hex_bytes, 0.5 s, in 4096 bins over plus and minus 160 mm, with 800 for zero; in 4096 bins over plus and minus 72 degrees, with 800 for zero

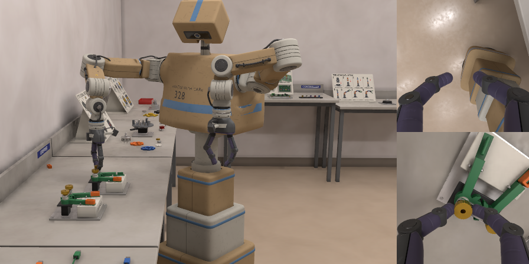R -388 512 1889, 0 100 0, 47 0 -88, 20, tips 0 -18 146, 0 18 147. L 77 413 1590, 0 100 0, -91 0 42, 27, tips 0 22 146, 0 -22 146. Base. Camera 602, 0 20 98, 100 -1 0

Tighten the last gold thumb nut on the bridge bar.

7F97F0805806802DC2F52800800800800800800800800800800800800C7A800800800800800800800800800
